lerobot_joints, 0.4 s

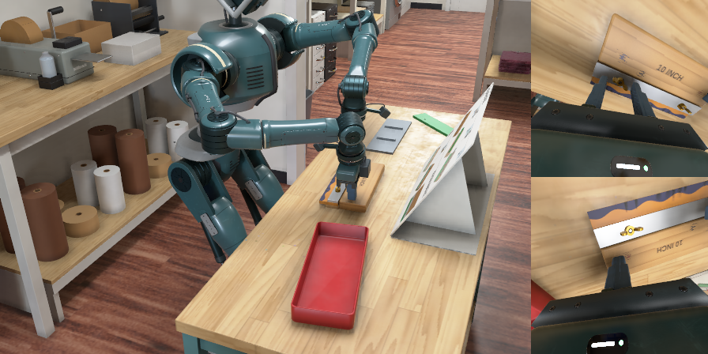R joints 80 49 -81 84 -83 84 -155, 516 -241 38, -4 26 -97, -15 95 26, 0. L joints 106 -2 -112 80 -70 71 96, 443 -70 50, 0 0 -100, 35 -94 0, 42. Torso joints 357. Base. Camera 991 -1452 760, -46 76 -46, 86 50 -3
{"right_j1.pos": 80.2, "right_j2.pos": 48.6, "right_j3.pos": -81.3, "right_j4.pos": 83.8, "right_j5.pos": -82.9, "right_j6.pos": 84.1, "right_j7.pos": -155.2, "right_grip.pos": 0, "left_j1.pos": 105.6, "left_j2.pos": -1.7, "left_j3.pos": -112.4, "left_j4.pos": 79.7, "left_j5.pos": -69.7, "left_j6.pos": 71.4, "left_j7.pos": 95.6, "left_grip.pos": 39, "t1.pos": 356.9, "forward.pos": 0.0, "left.pos": 0.0, "turn_left.pos": 0.0}

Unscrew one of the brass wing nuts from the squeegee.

{"right_j1.pos": 80.0, "right_j2.pos": 48.6, "right_j3.pos": -81.5, "right_j4.pos": 83.7, "right_j5.pos": -83.0, "right_j6.pos": 84.1, "right_j7.pos": -155.2, "right_grip.pos": 0, "left_j1.pos": 102.8, "left_j2.pos": -0.8, "left_j3.pos": -108.9, "left_j4.pos": 79.7, "left_j5.pos": -73.4, "left_j6.pos": 74.1, "left_j7.pos": 48.2, "left_grip.pos": 39, "t1.pos": 356.4, "forward.pos": -0.1, "left.pos": 0.0, "turn_left.pos": 0.0}
